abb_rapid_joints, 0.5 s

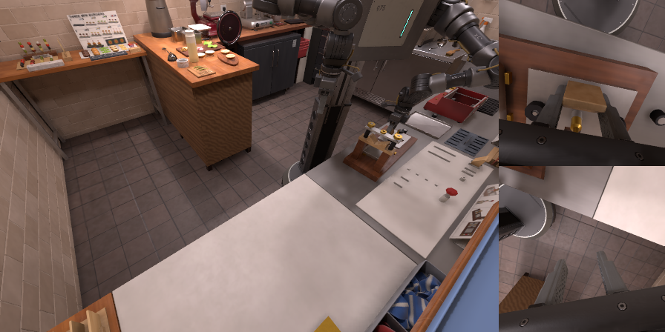R joints 112 54 -111 124 -80 9 96, 432 -350 1182, 0 0 -100, 89 -45 0, 42. L joints 72 13 -127 126 -66 -38 -126, 273 156 919, 1 1 -100, -55 83 0, 43. Torso joints 934. Base. Camera 1112 -696 1580, -70 8 -71, 10 99 0
T_ROB_R: MoveAbsJ [112.2,53.5,-111.4,124.4,-79.8,8.9,95.7], vmax, fine, tool0;
T_ROB_R: g_MoveTo 41.5;
T_ROB_L: MoveAbsJ [72.1,13.0,-127.2,125.7,-65.7,-37.9,-125.9], vmax, fine, tool0;
T_ROB_L: g_MoveTo 43.1;
Set_torso [933.8];
Set_base [0.0,0.0,0.0];

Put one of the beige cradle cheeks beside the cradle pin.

T_ROB_R: MoveAbsJ [112.2,53.4,-111.4,124.3,-79.8,8.9,95.7], vmax, fine, tool0;
T_ROB_L: MoveAbsJ [72.0,13.1,-127.1,125.6,-65.6,-37.9,-125.6], vmax, fine, tool0;
T_ROB_L: g_MoveTo 56.1;
Set_base [-0.1,0.0,0.0];
